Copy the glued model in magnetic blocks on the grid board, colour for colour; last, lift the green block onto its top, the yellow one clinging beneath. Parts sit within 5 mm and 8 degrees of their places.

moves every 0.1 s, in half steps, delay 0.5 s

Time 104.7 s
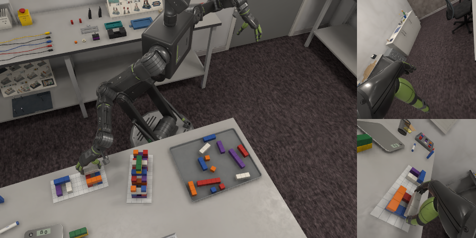C554 R409849419502600495406500465069t516504625i523588626m506588625r490543556l478542551e424799507 L617773605501600500409501541096t515512623i521394624m504394625r487393622l472396602e573769673

hold
hold
R502502499
R502500499
hold
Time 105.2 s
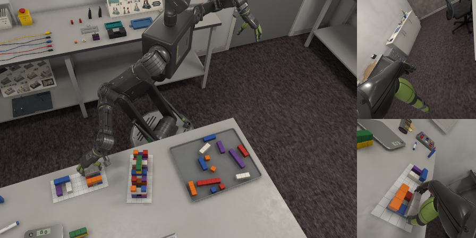C554 R409852418501600495406499465069t516504624i524587625m506588625r490543556l478542551e425800507 L617773605501600500409500541096t515512623i521394624m504394625r487393622l472396602e573769673

hold
Rt500518500i499491500m500492500
Rt500501500i500500501m500499500
Rt500498500i500502500m500502500
R502500499t500496500i500504500m500504500
Rt500494500i500508500m500508500r500499502l500499501
Ri500506500m500506500r500500504l501497503
Rt500499500r500499504l500499504
Rl500499503
R502490499r500497504l501499505
R500480500r500498504e491488501
R501468502i500499500r500499505l501500504e487484501
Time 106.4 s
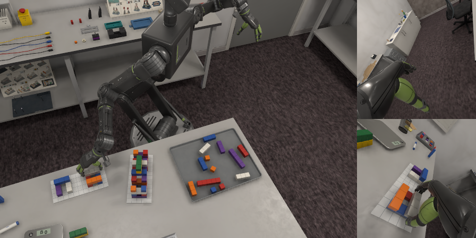C554 R409853418502600495406500465077t515499624i524592625m506591625r490543556l478542551e425800507 L617773605501600500409500542096t515512623i521394624m504394625r487393622l472396602e573769673

R503460501r500500502
R503466501r500500502
R502482499
hold
hold
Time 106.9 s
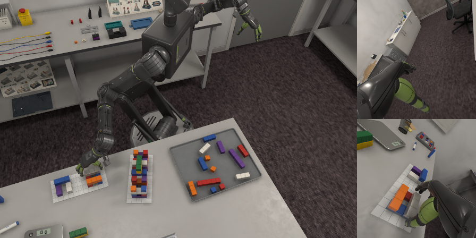C554 R409851418502600495406500465084t516497624i524596625m506596625r490540563l479539558e424799507 L617773605501600500409500541096t515512623i521394624m504394625r487393622l472396602e573769673

hold
Re510512501
R502498499e527532502
Re540544501
Re546546498
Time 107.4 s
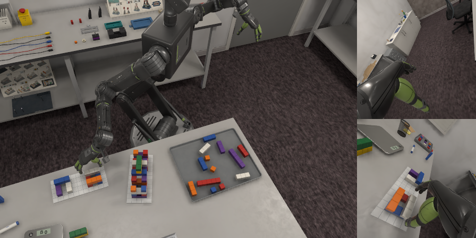C554 R409845419502600495406500465084t516497624i524595625m506596625r490540566l479539560e422797507 L617773605501600500409500541096t515512623i521394624m504394625r487393622l472396602e573769673

R502498499e549546496
Re543538494
hold
hold
R515484498i500501500
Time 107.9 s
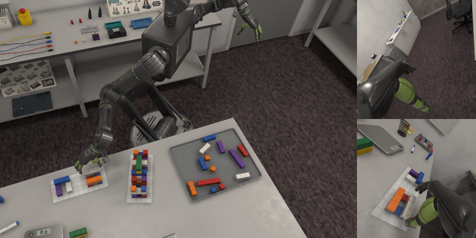C554 R409844419502600495406500465084t516497624i524595625m506596625r490540566l479539560e427802507 L617773605501600500409500541096t515512623i521394624m504394625r487393622l472396602e573769673

R532464494500498500500
R558444490500494500500
R580432488500490500500
R595424486502484499500
R601420485503478501500
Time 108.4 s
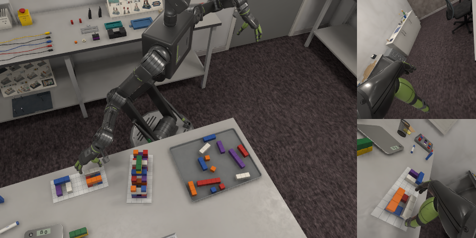C554 R409844419502600495406500465084t515497624i524595625m506596625r490540566l479539560e435810506 L617773605501600500409500542096t515512623i521394624m504394625r487393622l472396602e573769673

R605420484503472501500
R611426486502468499500e501484441
R616442487502468499500e502482438
R623458490502468499500e472450435
R628476494503466501500e458430432
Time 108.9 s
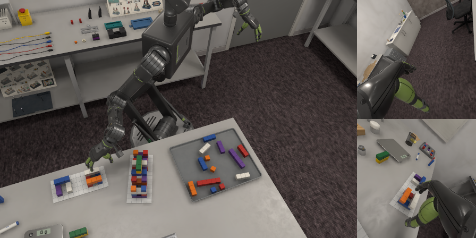C554 R425830417502600495409500458084t516497624i524596625m506596625r490540566l479539560e436810501 L617773605501600500409500541096t515512623i521394624m504394625r487393622l472396602e573769673

R628492498503466501500e476434428
R630500502502466499500e503452425
R632500505502466499500e521456419
R633504510502466499500e523438411
R632512515502466499500e534436411
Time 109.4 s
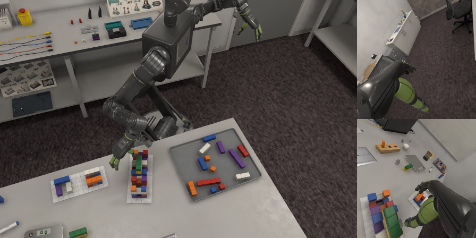C554 R459812413502600496426499433084t516497624i524596625m506596625r490540566l479539560e434804485 L618773604500600500409500542096t515512623i521394624m504394625r487393622l472396602e573769673

R628524520502466499500e551452422
R626530521501468497500e564462428
R614532521502470499500
R601530522502472499500
R596528523501474497500
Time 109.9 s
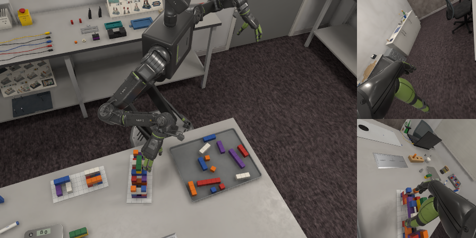C554 R494812415502600498451499413084t516497624i524596625m506596625r490540566l479539560e434788463 L618773604501600500409500541096t515512623i521394624m504394625r487393622l472396602e573769673

R599528528501472497500
R607532533502470499500
R615534537502468499500e590562508
R620534541501468497500
R618534547499466498500
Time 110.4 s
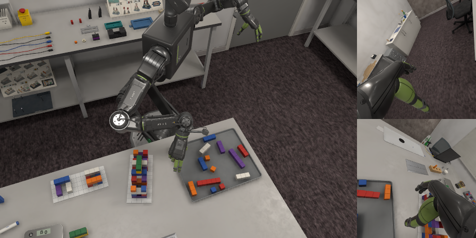C554 R524820420501600499476499403084t515497624i524596625m506596625r490540566l479539560e451777445 L618773604500600500409500541096t515512623i521394624m504394625r487393622l472396602e573768673

R619536551500466500500
R617536552500466500500
R615534554501466497500
R613534557501466497500
R610534561499468498500
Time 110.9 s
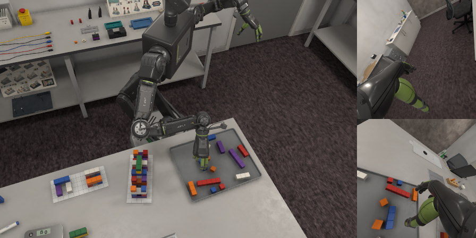C554 R553829430501600500504500400084t516497624i524596625m506596625r490540566l479539560e474791445 L618773604500600500409500541096t515512623i521394624m504394625r487393622l472396602e573768673

R610534564499472498500
R606534566499478498500
R600532563499486498500
R587532554501490497500
R561530538
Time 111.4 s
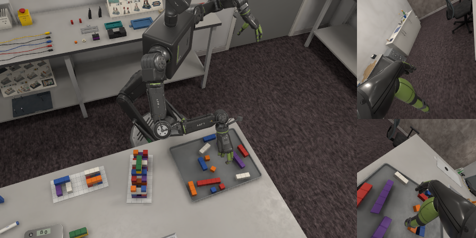C554 R584839444500600500534500406084t516497624i524596625m506596625r490540566l479539560e498800453 L618773604500600500409500541096t515512623i521394624m504394625r487393622l472396602e573769673

R534526521
R514514510
hold
hold
hold
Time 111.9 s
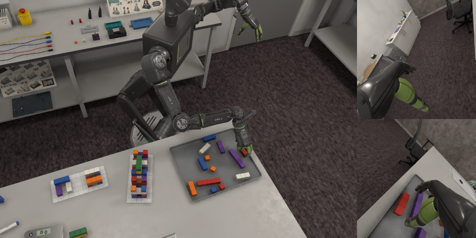C554 R610848459500600500548500412084t516497624i524596625m506596625r490540566l479539560e520803466 L618773605500600500409500541096t515512623i521394624m504394625r487393622l472396602e573769673

hold
hold
R496498498
R494498499
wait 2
R497502499
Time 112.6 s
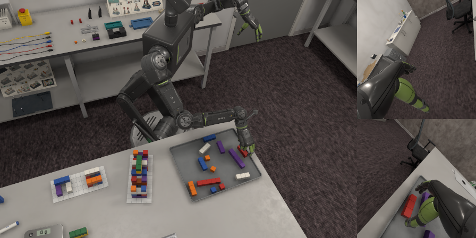C554 R613851461501600500548500412084t516497624i524596625m506596625r490540566l479539560e524803470 L618773605500600500409500541096t515512623i521394624m504394625r487393622l472396602e573769673

R496518498
R496534498
R497536499
R498530501
R498516501
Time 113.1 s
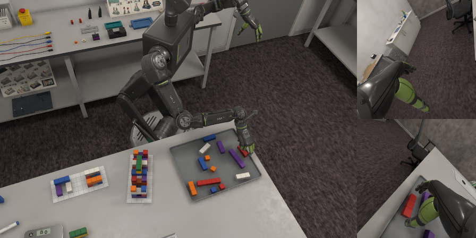C554 R613851461501600500548500412084t516497624i524596625m506596625r490540566l479539560e524803470 L618773605500600500409500541096t515512623i521394624m504394625r487393622l472396602e573769673

hold
hold
Rt499506500i500495500m500495500
hold
Rt500505500i500495500m500495500
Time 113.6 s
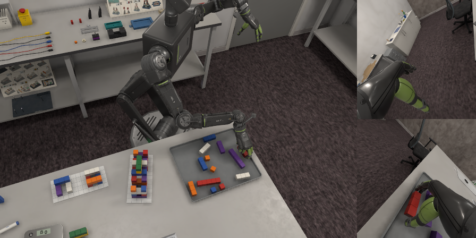C554 R613858461501600500548500412084t515497624i524596625m506596625r490540566l479539560e524805472 L618773605500600500409500541096t515512623i521394624m504394625r487393622l472396602e573769673

Rt500505500i500495500m500495500
Rt500501500i500495500m500495500
Rt500506500i500498500m500498500r500500499
Rt501520500i499493501m500493500r500500497l500500498
Rt502532497i499487500m500488498
R497496499t502534496i499484500m500484498r500500497l501500497
R497486499i499482499m500483497r500500497
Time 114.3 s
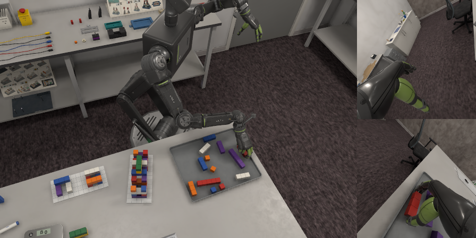C554 R613859461501600500548500412073t515503624i524591625m506591625r490540566l479539560e524805472 L618773605500600500409500542096t515512623i521394624m504394625r487393622l472396602e573769673

R499474498r500500497l501501497
R499460498r500500497
R493452497t502534495r500500497l500500498e501488483
R475448487500502500500r500501497l500500498e485488472
R452446476e464494461
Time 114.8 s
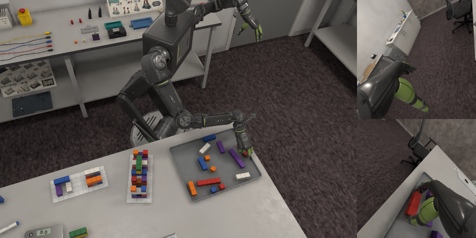C554 R613859461501600500548500412069t515506624i524590626m506590626r490540563l479539557e524805472 L618773605500600500409500541096t515512623i521394624m504394625r487393622l472396602e573769673

R420452458500506500500r500501498l500501498e437500452
R393462444501512502500e414500445
R382464439501518502500e408494446
R381464440500524500500r500501499l500501499e408488453
R381464440500528500500
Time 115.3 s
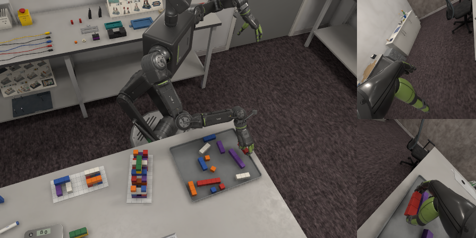C554 R611848460501600500548499412069t515505625i524589625m507589625r490540559l479540554e522803468 L618773605500600500409500541096t515512623i521394624m504394625r487393622l472396602e573769673

R381464440501530502500
R378464443501530502500r499502499
R377464445501530502500
R376464447501532502500
R376464447501532502500e402438474
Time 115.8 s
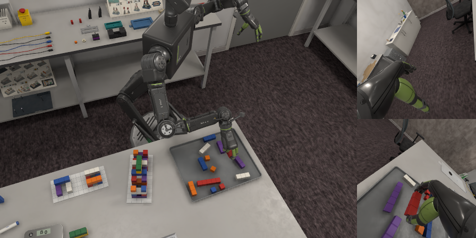C554 R588838448501600499538499408069t515505625i524589625m507589625r490541557l479541552e500802455 L618773604500600500409500542096t515512623i521394624m504394625r487393622l472396602e573769673

R374464448501532502500e398422476
R376464452501532502500e399398478
R393468463501526502500e414406490
R413472469498522501500e433446509
R422476473498520501500e440504532
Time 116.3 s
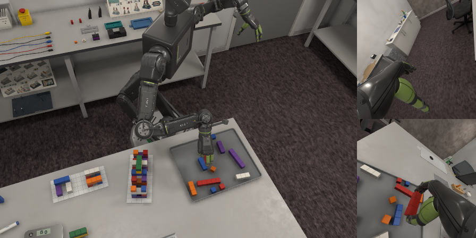C554 R552828432501600499509499400069t515505625i524589625m507589625r490543556l478542551e474793447 L618773604500600500409500542096t515512623i521394624m504394625r487393622l472396602e573769673

R408472470500522500500e438538555
R388468463501528502500
R374466460499530503500
R372468459499532503500
R371474462498532501500
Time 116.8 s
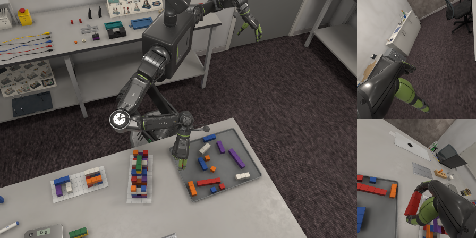C554 R523819421501600499484499401069t515505625i524589625m507589625r490543556l478542551e450773443 L618773604500600500409500542096t515512623i521394624m504394625r487393622l472396602e573769673

R369484463500532500500e456516562
R366494465501532502500e461508559
R365498468499532503500e466508556
R365508471499532503500e479518553
R367520474498530501500e484520547
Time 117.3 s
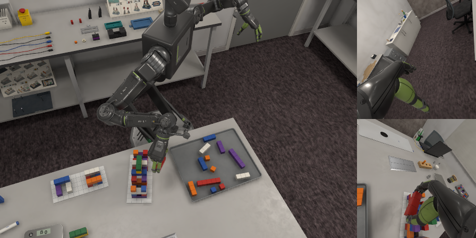C554 R494811411501600499461500408069t515505625i524589625m507589625r490543556l478542551e434783460 L618773604500600500409500541096t515512623i521394624m504394625r487393622l472396602e573769673

R371534478498530501500e486514542
R375546481499532503500e489508535
R375554481501532502500e493506528
R375556483500532500500e495506519
R376556485498530501500e497506511
